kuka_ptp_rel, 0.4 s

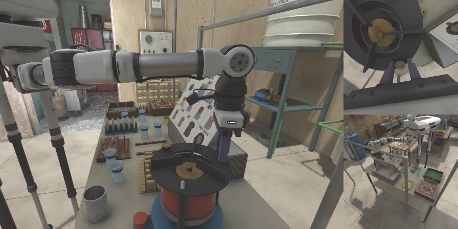R joints 33 99 -94 43 -80 94 6, 917 -139 228, 0 0 -100, -6 100 0, 34. Torso joints 688. Base. Camera 854 -536 471, -16 92 -35, 98 18 2

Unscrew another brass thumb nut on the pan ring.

PTP_REL {A1 0.10, A2 0.62, A3 -1.55, A4 0.25, A5 1.49, A6 -0.76, A7 51.35}
